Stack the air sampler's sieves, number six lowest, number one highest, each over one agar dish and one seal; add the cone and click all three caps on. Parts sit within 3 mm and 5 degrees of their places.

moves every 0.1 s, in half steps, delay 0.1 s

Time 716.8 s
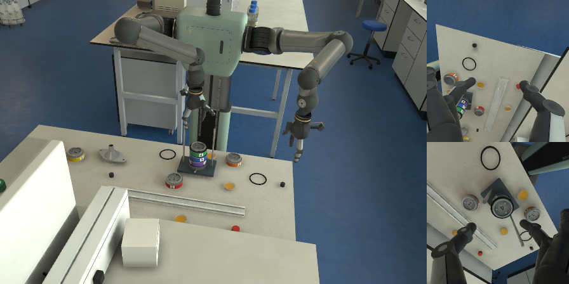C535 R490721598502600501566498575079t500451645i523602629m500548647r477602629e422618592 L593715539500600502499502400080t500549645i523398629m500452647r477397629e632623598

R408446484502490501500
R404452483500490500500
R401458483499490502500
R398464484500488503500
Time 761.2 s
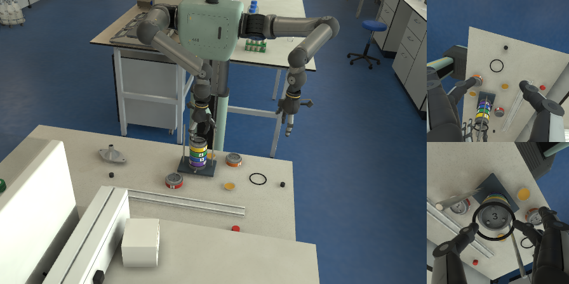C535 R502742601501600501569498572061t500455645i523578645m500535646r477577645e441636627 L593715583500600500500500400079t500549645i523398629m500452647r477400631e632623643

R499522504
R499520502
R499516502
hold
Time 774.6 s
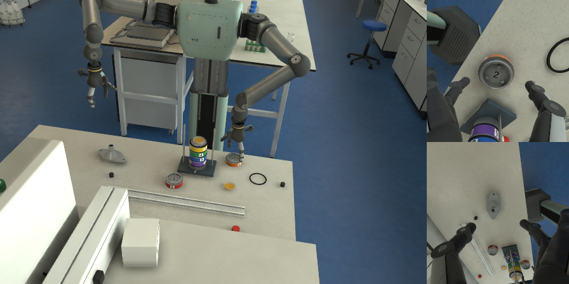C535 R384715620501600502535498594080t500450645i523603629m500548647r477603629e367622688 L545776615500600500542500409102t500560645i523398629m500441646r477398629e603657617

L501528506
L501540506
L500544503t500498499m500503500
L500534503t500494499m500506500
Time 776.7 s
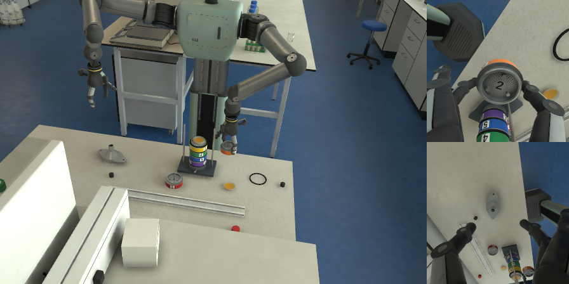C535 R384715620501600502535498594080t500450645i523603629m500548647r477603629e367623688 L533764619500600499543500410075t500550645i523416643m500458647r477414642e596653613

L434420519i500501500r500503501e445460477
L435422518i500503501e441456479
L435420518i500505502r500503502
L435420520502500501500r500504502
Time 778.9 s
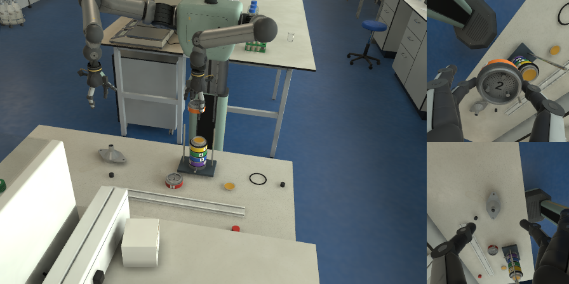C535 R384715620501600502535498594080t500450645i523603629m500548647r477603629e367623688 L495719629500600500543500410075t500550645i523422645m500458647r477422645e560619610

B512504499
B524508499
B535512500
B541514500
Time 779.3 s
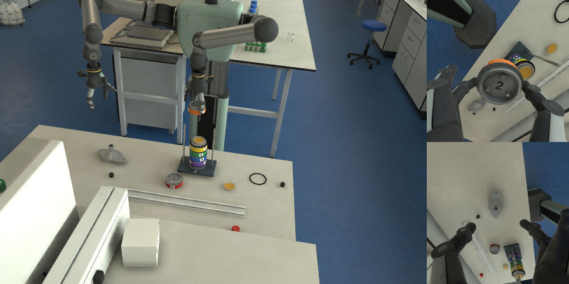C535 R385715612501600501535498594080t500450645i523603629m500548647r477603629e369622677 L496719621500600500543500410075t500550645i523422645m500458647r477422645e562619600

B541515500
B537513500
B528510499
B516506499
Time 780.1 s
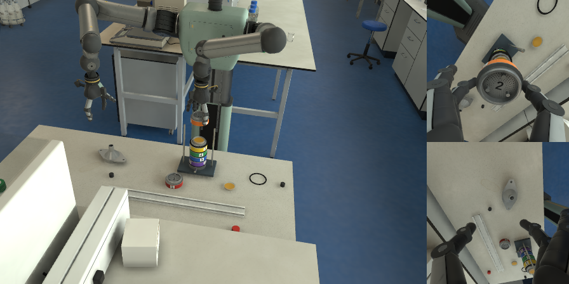C535 R388715594501600502535498594080t500450645i523603629m500548647r477603629e372623661 L499719603500600500543500410075t500550645i523422645m500458647r477422645e564619582

hold
hold
hold
hold
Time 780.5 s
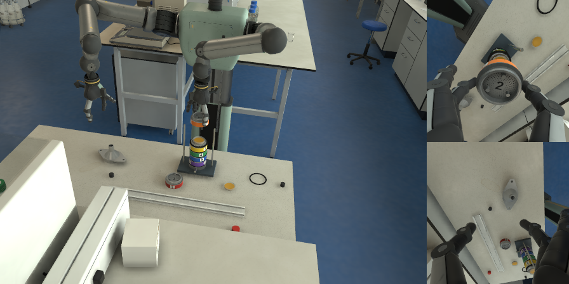C535 R388715592501600502535497594080t500450645i523603629m500548647r477603629e372623660 L499719601500600500543500410075t500550645i523422645m500458647r477422645e565619582

hold
hold
L503520500
L505544497
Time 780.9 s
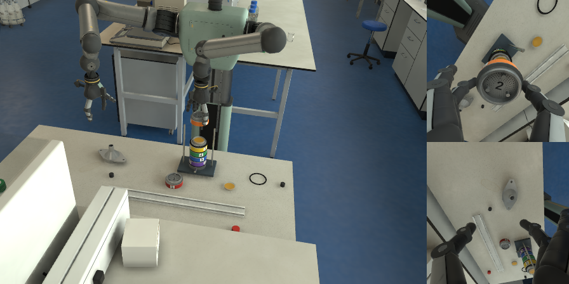C535 R388715593501600502535498594080t500450645i523603629m500548647r477603629e372623661 L499722602500600500543500410075t500550645i523422645m500458647r477422645e564620582

L507558498
L506562499
L504552501
L503536502
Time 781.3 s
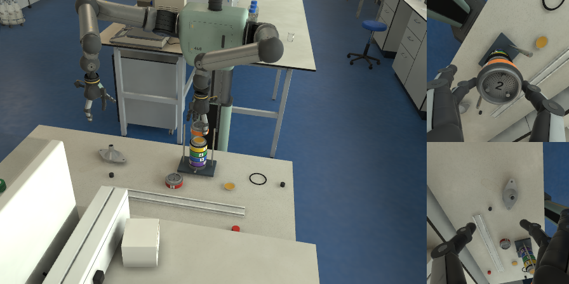C535 R388715593501600502535498594080t500450645i523603629m500548647r477603629e372623661 L500734601500600500543500410075t500550645i523422645m500458647r477422645e562629580

L503518502
hold
hold
hold
hold
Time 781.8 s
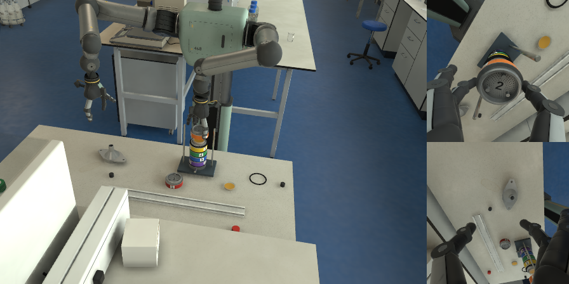C535 R388715593501600502535498594080t500450645i523603629m500548647r477603629e372623661 L500736601500600500543500410075t500550645i523422645m500458647r477422645e562631579

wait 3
L502518501
L502538501
L502542501e486522499
L503532500e490516500
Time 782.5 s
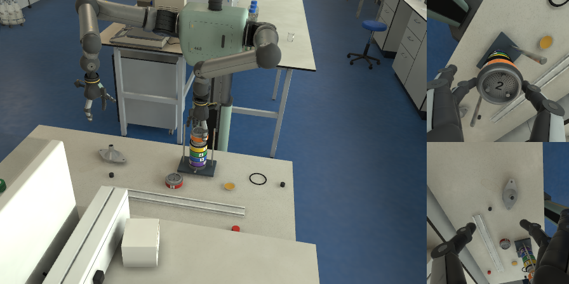C535 R388715593501600502535498594080t500450645i523603629m500548647r477603629e372622661 L500742601500600500543500410075t500550645i523422645m500458647r477422645e560635579

L503522502
L502514504
L502506501
hold
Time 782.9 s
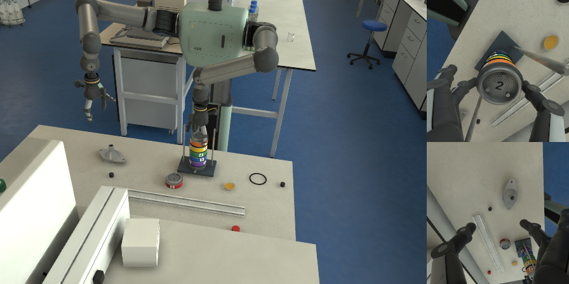C535 R388715593501600502535498594080t500450645i523603629m500548647r477603629e372623661 L499747601500600500543500410075t500550645i523422645m500458647r477422645e560637579

hold
Lt500483499m500525496
Lt500494500m500509499
L503496502t500501500m500500501
Lm500499500
Lt500501500
L502496501t500501500
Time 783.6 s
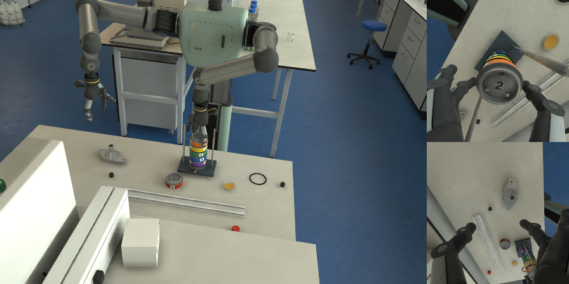C535 R388715593501600502535498594080t500450645i523603629m500548647r477603629e372623661 L500746601500600500543500410079t500552645i523422645m500455647r477422645e560637579

L502478501500502500500t500503501m500498500
L503454502502502501500t500504501i500498499m500497500r500498499
L504432501t500504501m500496500
L510418500t500504500i500489494m500494500r500488493
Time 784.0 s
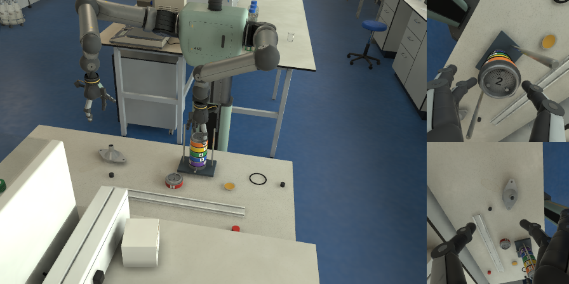C535 R388715593501600502535498594080t500450645i523603629m500548647r477603629e372623661 L500738601499600501542501409086t500556646i523421644m500452647r477421645e562632579

L521416499t500504499i500486492m500492500r500486492
L535424494i500486492m500494500r500484490
L556442491t500501499i500489493r500487491e565458511
L575460485i500491493r500490492e581470513
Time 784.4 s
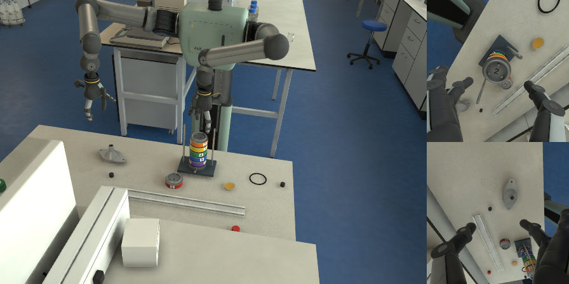C535 R388715593501600502535498594080t500450645i523603629m500548647r477603629e372623661 L507722599499600501542501409096t500559645i523405636m500446647r477405635e573621581

L589484481t500499500i500493494r500493495e590488515
L597502480t500498500i500495496e598502518
L597524480t500498500i500497497r500498498e592516519
L593542482t500498500
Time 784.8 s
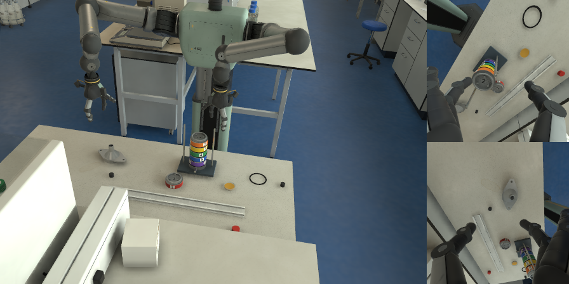C535 R388715593501600502535498594080t500450645i523603629m500548647r477603629e372623661 L524721595499600501542501409095t500558645i523398630m500445647r477398630e594620586

L584558484
L577568487
L570576486
L564580487
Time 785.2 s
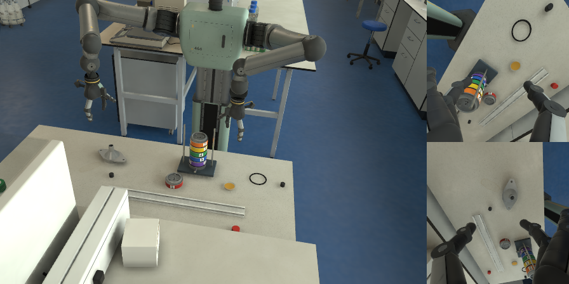C535 R388715593501600502535498594080t500450645i523603629m500548647r477603629e372623661 L541734591499600501542502409094t500557645i523398629m500445647r477398629e609631590

L561582490e540544517
L561582490i500500501e538554520
L561582490e546562526
L561582490i500500501
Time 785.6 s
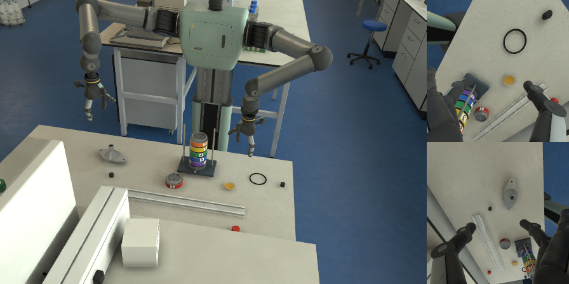C535 R388715593501600502535498594080t500450645i523603629m500548647r477603629e372623661 L554752588499600502542502409094t500557645i523397629m500445647r477398629e619643594

L561582490e532554528
L559580490e529554528
L553576491i500499499e523544523
L546568493i500498498
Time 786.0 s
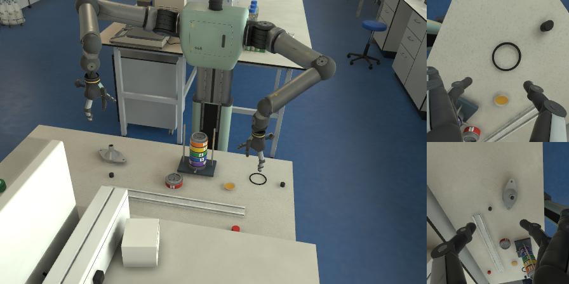C535 R388715593501600502535498594080t500450645i523603629m500548647r477603629e372623661 L567771585499600502542502409094t500557645i523399631m500445647r477398629e625654600

L532552495
L520538498
L507518501e498518503
L502504501
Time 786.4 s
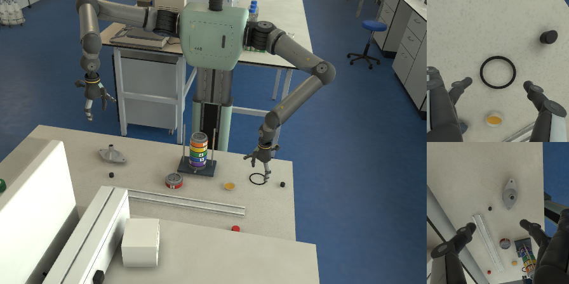C535 R388715593501600502535498594080t500450645i523603629m500548647r477603629e372623661 L573782584499600501542502409094t500557645i523399631m500445647r477398629e626659602

hold
hold
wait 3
L499498502
hold
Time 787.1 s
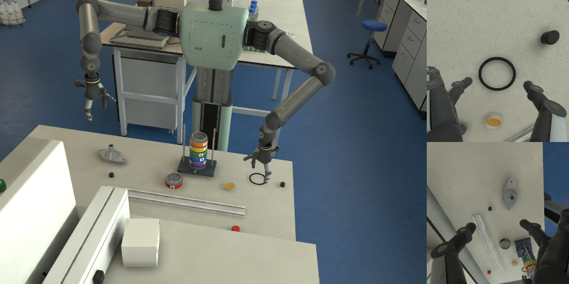C535 R388715593501600502535498594080t500450645i523603629m500548647r477603629e372623660 L573782584499600501543501410094t500557645i523399631m500445647r477398629e626659602

hold
L500500503
hold
L500510503
L500528503
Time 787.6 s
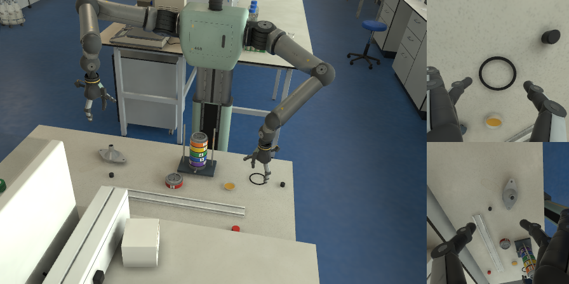C535 R388715593501600502535498594080t500450645i523603629m500548647r477603629e372623660 L573783584499600501543501410094t500557645i523399631m500445647r477398629e625659602

L500536503t500496500i500498498m500503500
L500526500t500493500m500506500
L502512501t500490500m500509500
L500504503500500500500t500490500m500511500
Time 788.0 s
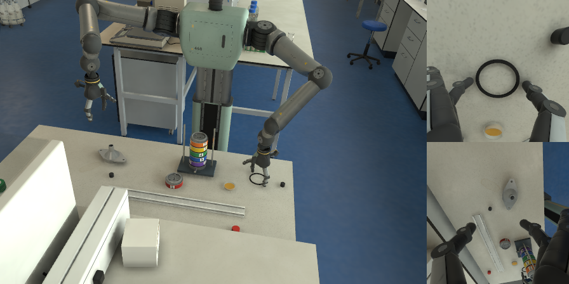C535 R388715593501600502535498594080t500450645i523603629m500548647r477603629e372623660 L573788584499600501543501410084t500552645i523400631m500450647r477398629e623663601

Lm500511500
Lt500492500m500512500
Lt500502500m500503500
Lt500499500i500500499m500507499r500502502
Li500501501r500503503
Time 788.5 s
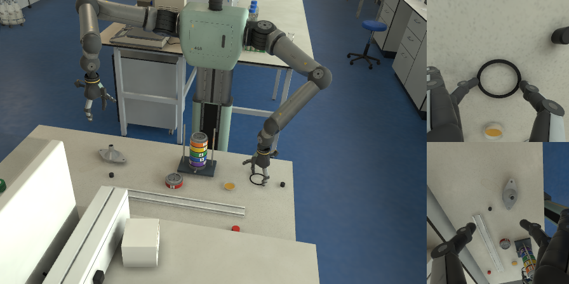C535 R388715593501600502535498594080t500450645i523603629m500548647r477603629e372623660 L572788584499600501542501409075t500550645i523400632m500457647r477398629e623663601

Lt500494500i500502501m500510499r500504504
Li500501501m500510499r500506505
Lt500493500m500510499r500506505
Li500503502r500504503
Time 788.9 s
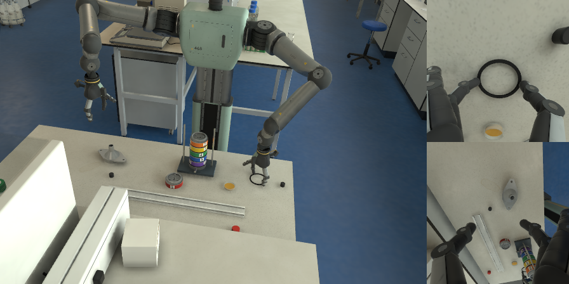C535 R388715593501600502535498594080t500450645i523603629m500548647r477603629e372623660 L572788584499600501542502409071t500549645i523402634m500460646r477404634e623663601

Lt500493500i500501501m500509500r500503502
hold
L503500502i500501501r500502501
Li500501500r500502501
Lt500493500m500511499r500502501
L502500501t500492500i500501500m500512499r500503502
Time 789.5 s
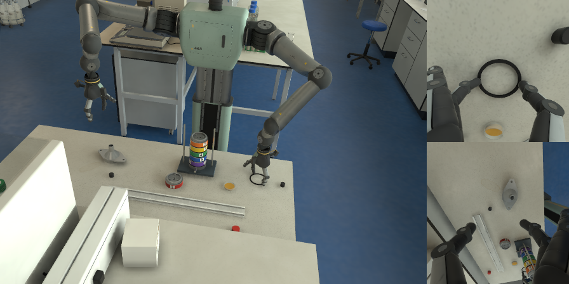C535 R388715593501600502535498594080t500450645i523603629m500548647r477603629e372623660 L572788584499600501542502409069t500547645i523406636m500461646r477408637e623663601

Lt500491500i500499499m500514499r500504503
Lt500491500i500498499m500515498r500505503
Lt500491500i500498499m500516498r500505503
L503500500t500492500i500499499m500516497r500505503
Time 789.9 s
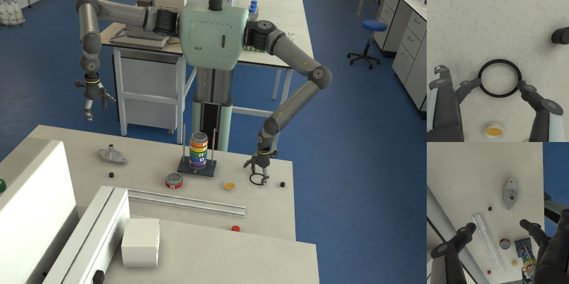C535 R388715593501600502535498594080t500450645i523603629m500548647r477603629e372623660 L572788584499600501542501409062t500543645i523408638m500464647r477413641e623663601

L503494500t500491500i500501501m500516497r500505503
L503484500t500491499i500502501r500505503
L500470503m500516497r500504502
L500458503r500503501
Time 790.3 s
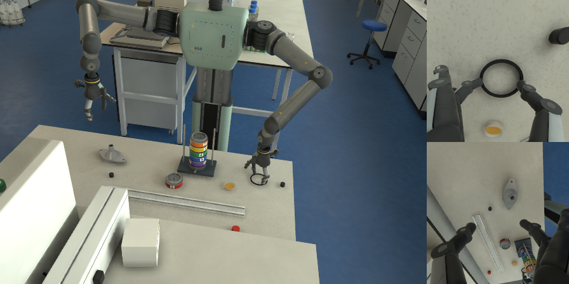C535 R388715593501600502535498594080t500450645i523603629m500548647r477603629e372623660 L573786584499600501543502410062t500544645i523411640m500465647r477418644e625661601

L500444503i500504502
L500432503i500505503r500502501
L499424502503500500500i500506503e512462504
L496420502e510458503
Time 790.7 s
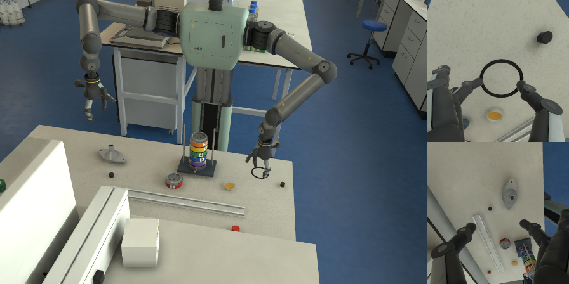C535 R388715593501600502535498594080t500450645i523603629m500548647r477603629e372623661 L572773584499600501542501409062t500544645i523414642m500465647r477421645e629654604

L489422504i500504502
L477426507i500504502r500501500
L463430512
L453436511
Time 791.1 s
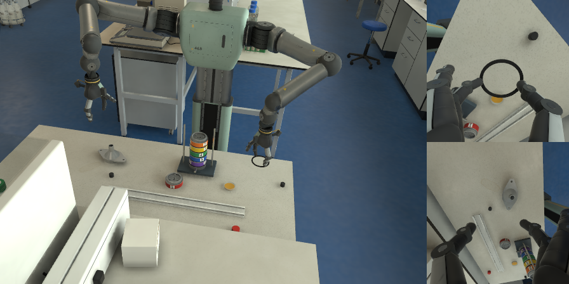C535 R388715593501600502535498594080t500450645i523603629m500548647r477603629e372623660 L569756585499600502542502409062t500544645i523419644m500465647r477423645e630647604

L446440513
Re502500494 L443442514e462470465
L443442514
L443442514i500502500
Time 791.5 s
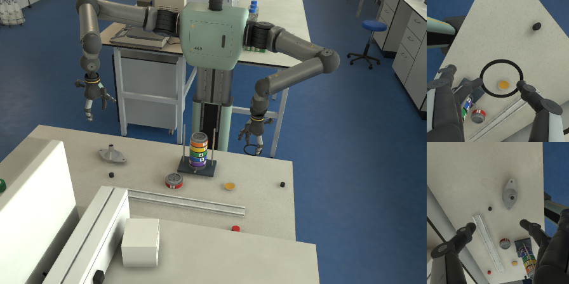C535 R388715593501600502535498594080t500450645i523603629m500548647r477603629e372623660 L557743588499600502542502409062t500544645i523421645m500465647r477423645e623640597

L442444515e448454466
L442442515e444444468
L442444515e443444473
L439448516e440442476
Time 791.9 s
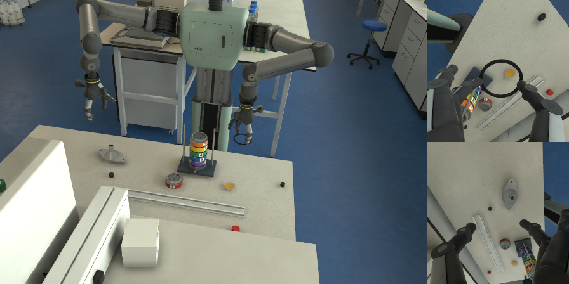C535 R388715593501600502535498594080t500450645i523603629m500548647r477603629e372623661 L545730591500600502542502409063t500545645i523423645m500464647r477423645e611630591

L436452516e436450478
L432458518e433468478
L431466520e432476480
L428472520e425476482
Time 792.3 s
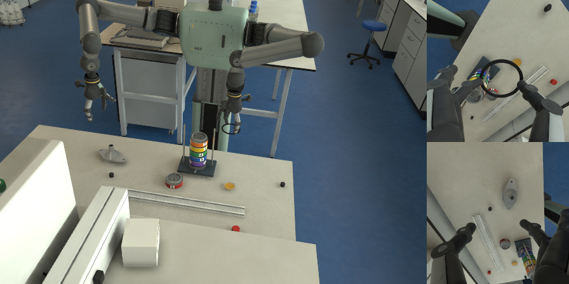C535 R388715593501600502535498594080t500450645i523603629m500548647r477603629e372623661 L530721594500600502542502409063t500545645i523423645m500464647r477423645e596621586

L424478519e416464487
L424486519499500502500e415468492
L425496520e418486491
L425506520e419504490
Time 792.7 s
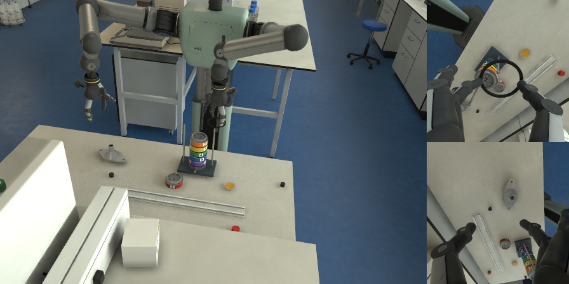C535 R388715593501600502535498594080t500450645i523603629m500548647r477603629e372623661 L513717598500600502542501409063t500545645i523423645m500464647r477423645e577615584

L435524518
L452544513
L471554508
L491556505
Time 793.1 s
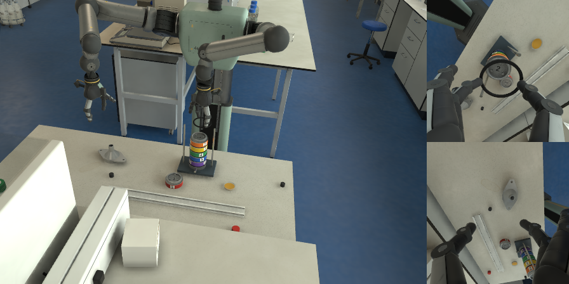C535 R388715593501600502535498594080t500450645i523603629m500548647r477603629e372623660 L500724601500600502542502409063t500545645i523423645m500464647r477423645e563621581

L502548504
L503534502
L504520501
hold
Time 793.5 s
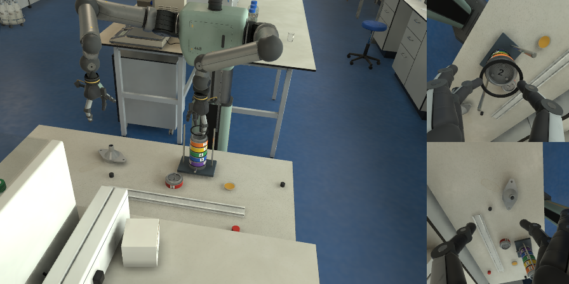C535 R388715593501600502535498594080t500450645i523603629m500548647r477603629e372623661 L499733602500600502542502409063t500545645i523423645m500464647r477423645e562627580

L502500501
hold
hold
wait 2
L506500502
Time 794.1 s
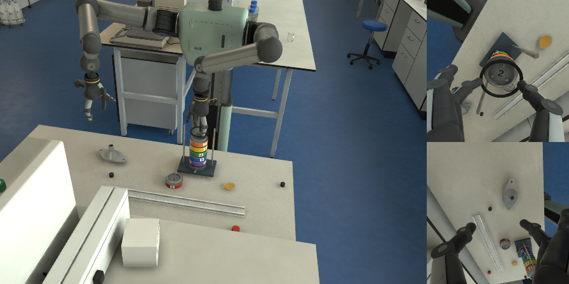C535 R388715593501600502535498594080t500450645i523603629m500548647r477603629e372623661 L499734601499600502542502409063t500545645i523423645m500464647r477423645e562627580

hold
L503498502
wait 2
L502506501
L502512501
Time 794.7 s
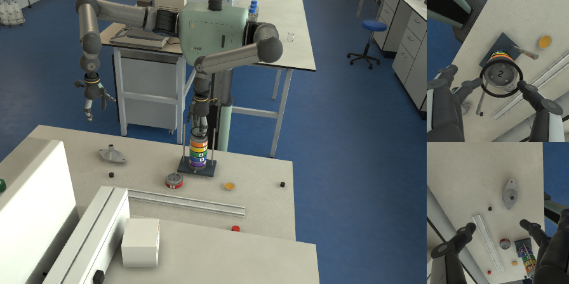C535 R388715593501600502535498594080t500450645i523603629m500548647r477603629e372623660 L499735601499600502542502409063t500545645i523423645m500464647r477423645e562628580

L502520501
L503524500e490510500
L503522502e490510500
L503516502
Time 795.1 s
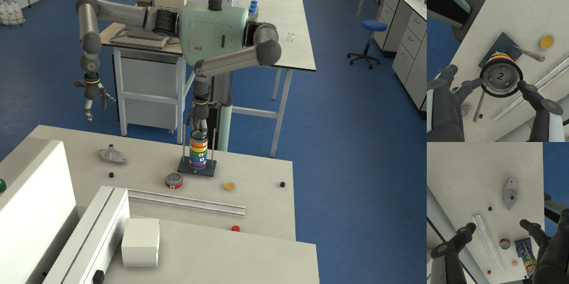C535 R388715593501600502535498594080t500450645i523603629m500548647r477603629e372623660 L499739601500600502542502409063t500545645i523423645m500464647r477423645e560630580

hold
hold
hold
Lt500491499i500497499m500514497r500497499
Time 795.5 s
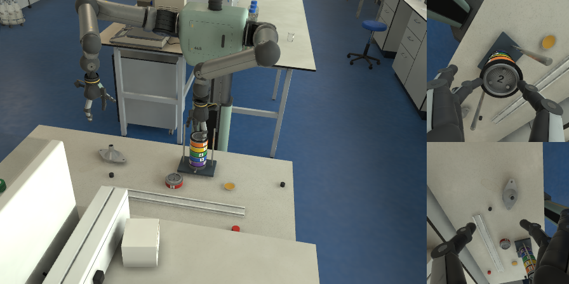C535 R388715593501600502535498594080t500450645i523603629m500548647r477603629e372622660 L499741601499600502542502409063t500545645i523423645m500464647r477423645e560631580

Lt500497500i500488494m500503499r500489494
L502498501t500503500i500480489m500491500r500484491
Lt500506500i500482489m500487500r500482489
Li500487491m500486500r500484489
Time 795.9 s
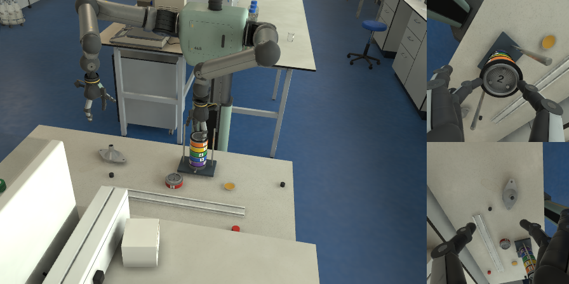C535 R388715593501600502535498594080t500450645i523603629m500548647r477603629e372622660 L499740601499600502542502409067t500545645i523408637m500461647r477411639e560631580

Li500494495m500492500r500490492
Lm500497500
Li500497497
L504488501i500498498r500497497
